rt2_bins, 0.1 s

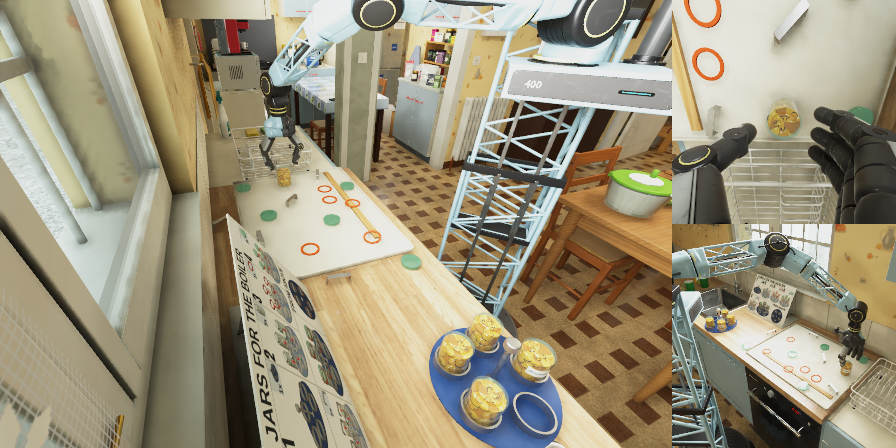R 195 -813 113, 0 0 -100, 70 -72 0, 73, tips 0 -50 176, 30 47 178, 0 47 178, -30 47 178. Camera 1113 -154 589, -75 -34 -57, -43 90 2

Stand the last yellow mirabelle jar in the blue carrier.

0 128 128 120 128 128 128 131 128 128 128 128 128 128 128 128 128 128 128 128
